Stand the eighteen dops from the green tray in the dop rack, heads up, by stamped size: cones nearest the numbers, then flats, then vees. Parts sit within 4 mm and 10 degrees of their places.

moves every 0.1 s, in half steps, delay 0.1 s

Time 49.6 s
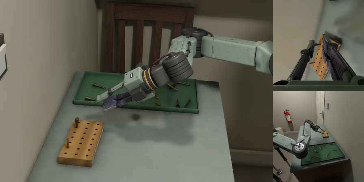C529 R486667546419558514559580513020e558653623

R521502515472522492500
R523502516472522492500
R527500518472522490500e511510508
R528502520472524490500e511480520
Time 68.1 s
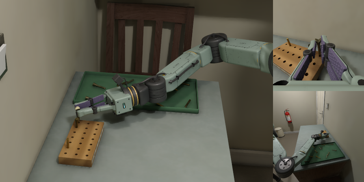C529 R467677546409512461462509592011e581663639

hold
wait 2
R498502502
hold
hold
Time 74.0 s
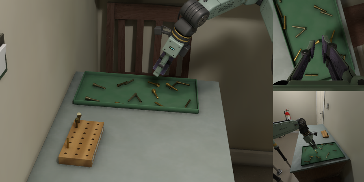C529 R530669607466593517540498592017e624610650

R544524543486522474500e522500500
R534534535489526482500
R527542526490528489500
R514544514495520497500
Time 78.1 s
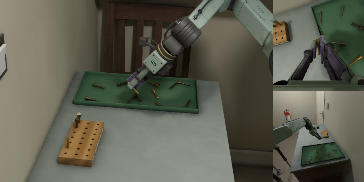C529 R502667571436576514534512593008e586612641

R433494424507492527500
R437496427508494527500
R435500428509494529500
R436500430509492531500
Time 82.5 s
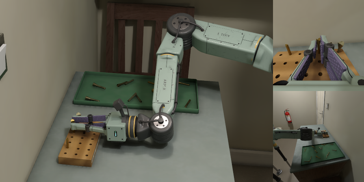C529 R465680532401508514514504599008e543633601

R500502500
hold
hold
R500500500500500500514
R500500498500500500506
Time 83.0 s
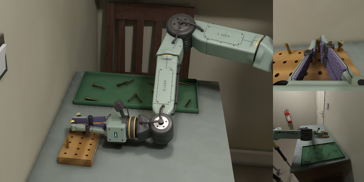C529 R465681532401508514514504599008e543633601

hold
hold
hold
R500502498
hold
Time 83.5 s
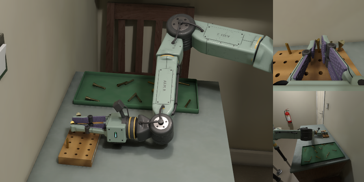C529 R465681531401508514514504599015e543633601

hold
R506498499
R518496497e500490500
R524484496
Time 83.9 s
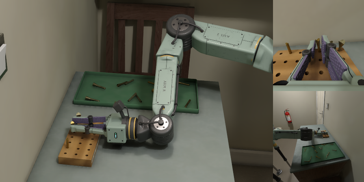C529 R466681531401508514514504599014e543633601

R524466496
R516466499
R506480499
R500496500
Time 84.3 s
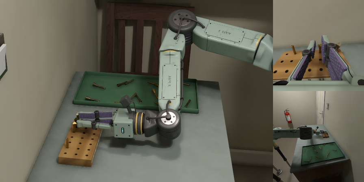C529 R471675530401508514514505599015e544629602

hold
hold
R500490500501500492497
R502480502499500484507
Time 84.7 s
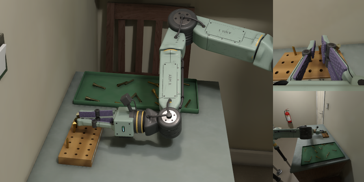C529 R471674530402510514514504599014e544628602

R509474507496500474500
R517474517493500469500
R528476534490500465500
R540478548492500465500e551454563
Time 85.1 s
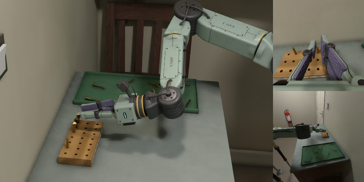C529 R474669534406532513515506599011e550620610

R554486560492500465500e562456567
R561492565492502465500
R563498573493502467500
R563502577495502468500
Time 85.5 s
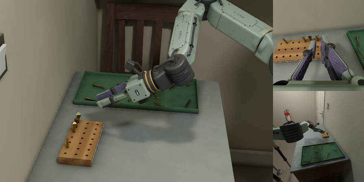C529 R487667548418556511518507598011e564612626

R564504579495502468500
R563504577495502470500
R563504575495502470500
R563506577495502470500
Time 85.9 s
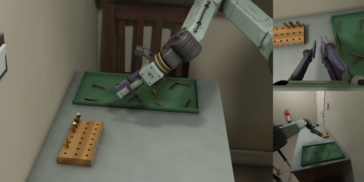C529 R501667564432573509520507598012e583610639

R568506578495504472500
R570504578495504472500
R570502578495502472500e598500530
R570500580495502472500
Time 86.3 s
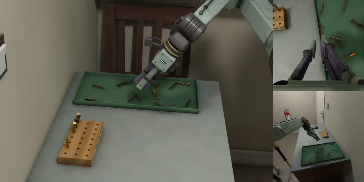C529 R516668581448585507523506597011e605610647

R567500574495502472500
R567502574495504472500
R565504574495504472500e572508508
R567504574497502470500e567506503
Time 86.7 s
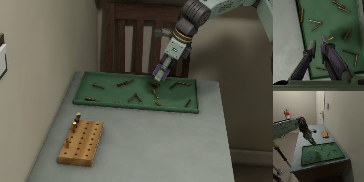C529 R531668596465594504526505596011e623612650

R567506574497502470500e561506500
R567512574497504470500e555508499
R567518574497504470500e548506498
R567528572497504470500e540508499
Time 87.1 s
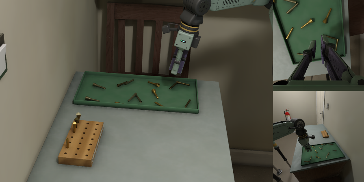C529 R546670611486599501528503596011e636614650

R557546564498506474500e531516501
R545564551499506480500e523524502
R525562528500504488500e511524502
R508542509e501516504
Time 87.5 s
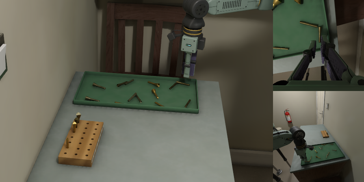C529 R555681622500600499532501595011e641619650

R502522502
hold
R500502500
hold
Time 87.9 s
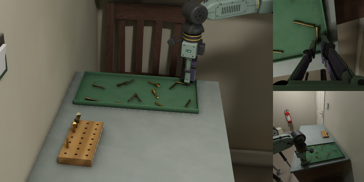C529 R555684622500600500532500595011e641620651

hold
R497502496
R497506494
R497512494
R499518496
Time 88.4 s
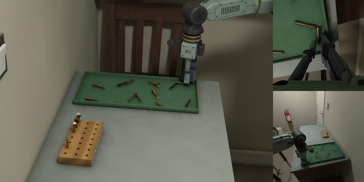C529 R555685621500600500532500595012e640621651

R500518498
R500512500
R500506500
R500502500
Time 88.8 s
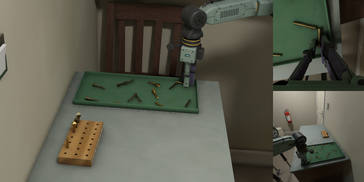C529 R555688621500600500532500595011e640622651

hold
hold
R498502502
R499502504
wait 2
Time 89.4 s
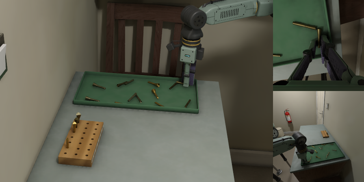C529 R555688621500600500532500595011e640622651

hold
R498502502500500500494
R498502502500500500494
R498502502500500500489
R500502500
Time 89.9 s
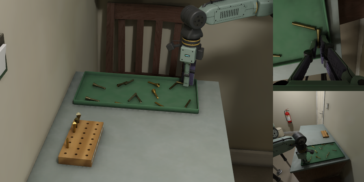C529 R555688621500600500532500595006e640622652

hold
hold
hold
hold
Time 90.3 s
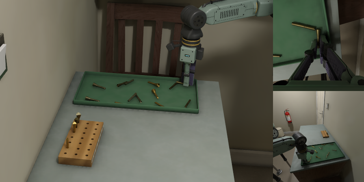C529 R555688621500600500532500595005e640622652

hold
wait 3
R500496500
R500492500
R500486498
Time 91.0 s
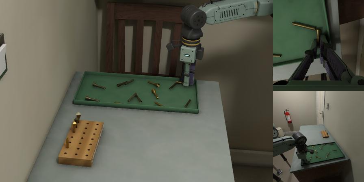C529 R555688621500600500532500595005e640622651

R499484492
R498490476e489486498
R497498460e482486499
R498500454e478490502
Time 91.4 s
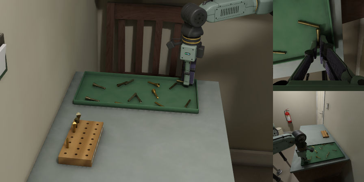C529 R554685617500600500532500595005e638620651

R498500452
R499504456
R499508460500500500500
R500510474
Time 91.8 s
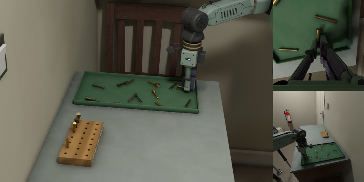C529 R554686607500600501532499595005e632619652

R498512490
R498510500
R500506500
R500502500
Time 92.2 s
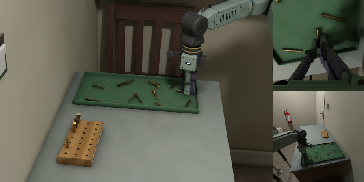C529 R554688606500600500532500595005e631620652

hold
hold
R500500500500500500514
R500500500500500500512
hold
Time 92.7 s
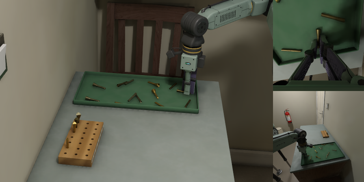C529 R554688606500600500532499595009e631620652

hold
hold
hold
R494502501
R485502505
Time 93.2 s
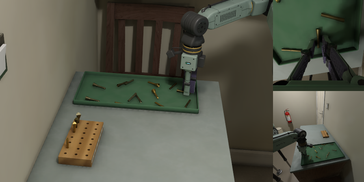C529 R554688606500600500532500595018e631620652

R479502508500500498500e478494500
R477500508499500496500
R479500508
R487500506498500498500
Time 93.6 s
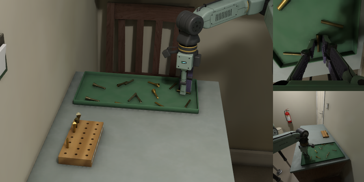C529 R549688607502600500532499595018e626619652

R492500503
hold
hold
hold
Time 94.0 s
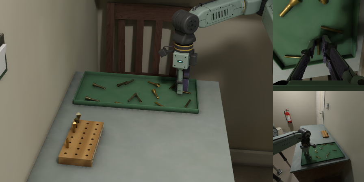C529 R548688608502600499532500595018e625620652

R500502500
R500504500
hold
hold
R500504500500500500482
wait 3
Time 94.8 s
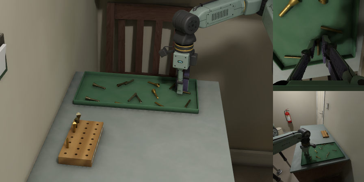C529 R548688608502600500532500595012e625620652

hold
hold
hold
hold
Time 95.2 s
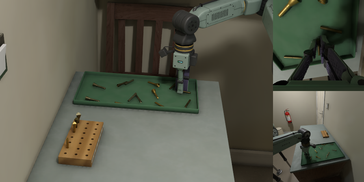C529 R548688608502600500532500595009e625620652

hold
hold
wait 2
R499480496
R497454492
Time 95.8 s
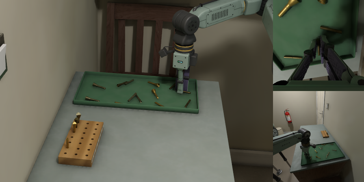C529 R548688608502600499532500595008e625619652

R485434482501498506500e490466491
R470428468502494512500e482462489
R453440451504494522500e470470491
R441456435503496530500e460480492
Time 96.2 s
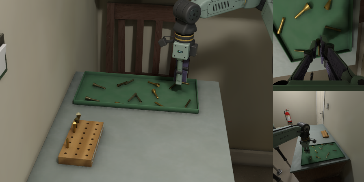C529 R544674603496600501530501595008e622612650

R432472430504496534500e452484490
R430484430504496534500e445488489
R427492429506496534500e435488484
R429496429505498532500e430486481
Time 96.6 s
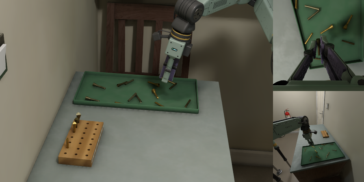C529 R529668588473596504527504596008e609609648

R429500427503498532500e422510482
R429500427503496532500e414528484
R432502430505496532500e417520475
R431502428506498534500e417504465
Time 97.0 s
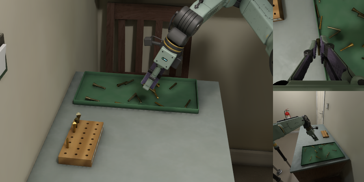C529 R514668572452587506523506597008e591611643

R431500428506498534500
R429494429506498534500
R429492427506498534500
R429492427506498536500
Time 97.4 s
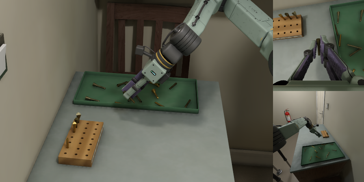C529 R498667557432573509521507598008e573611632

R431496428508498537500
R433500428508498537500
R441504437508498535500
R446508444508498535500
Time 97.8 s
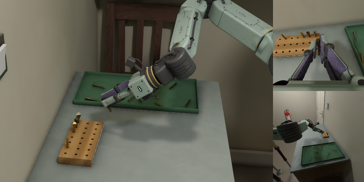C529 R484667541416553512518506598008e557614617

R452514455508498537500
R462520464508498537500
R474524476508498537500
R486524486508498535500
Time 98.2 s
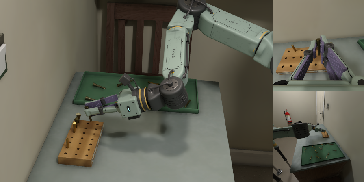C529 R474669532405528513515504599008e547621606

R495522493504498526500
R499518496503500516500
R500516500
R498516500
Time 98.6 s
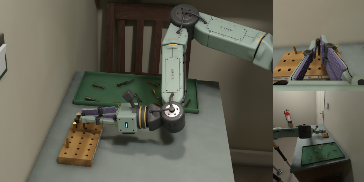C529 R473674531401511513514503599008e544627602

R498512502
R500510502
R500506500
hold
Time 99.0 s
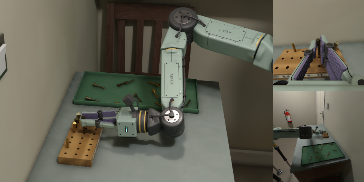C529 R473676531401511513514503599008e544628602

hold
hold
R500502502e500496498
R500506502e499498496
hold
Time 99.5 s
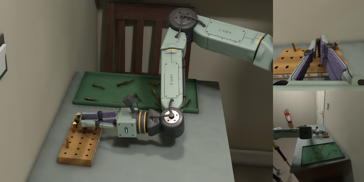C529 R473677531401511513514503599008e544628602

hold
hold
hold
hold
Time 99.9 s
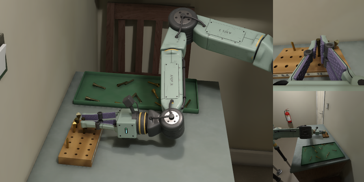C529 R473677531401511513514503599008e544628602

R500502500
hold
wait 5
R500504500
R502508500
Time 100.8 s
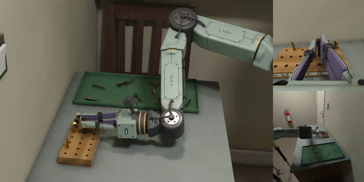C529 R473678531401511513514503599008e544628602

hold
hold
hold
R500506500
R500512500
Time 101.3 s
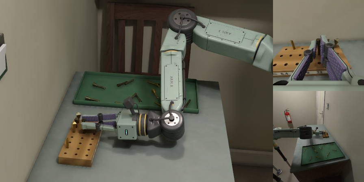C529 R473678531401511513514503599008e543629601

hold
hold
hold
R500500500500500500514
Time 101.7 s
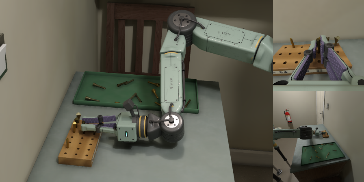C529 R473680531401511513514503599008e543630601

R500500500500500500507
hold
hold
hold
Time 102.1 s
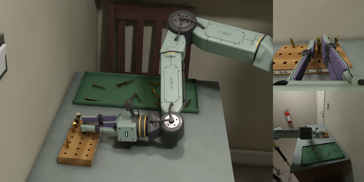C529 R473680531401511513514503599015e543630601

hold
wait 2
R506500499
R518500497
R526488498
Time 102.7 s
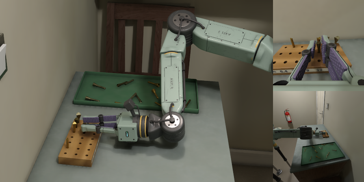C529 R475680531401511513514503599015e543630601

R524466498
R516464497
R508482499
hold
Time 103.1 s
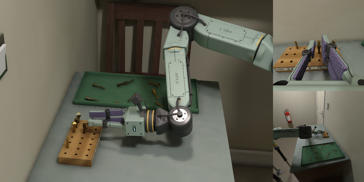C529 R478674530401511513514503599015e544627602

hold
hold
R500490498497498494500
R500480498492496487500
R502478500483496483500
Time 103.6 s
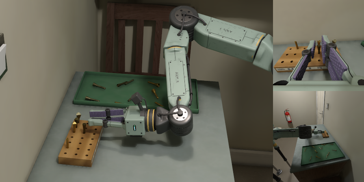C529 R478673530402514512513505599015e546625605

R503482504475498482500
R506484509469500483500e523498541
R510488514467502485500e526502544
R515488520467502483500
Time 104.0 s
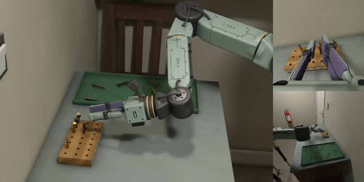C529 R479669531404528507514522597015e551624613

R518490523467502483500
R521488529469504483500
R524492535470506481500
R527496540470506481500
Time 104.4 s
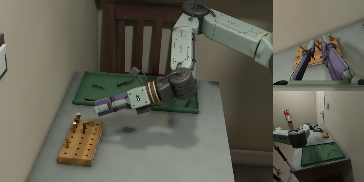C529 R484667537409541502521542588015e559627625

R528500544470506481500
R530502546470508481500
R534502545472510478500
R536504549474512478500
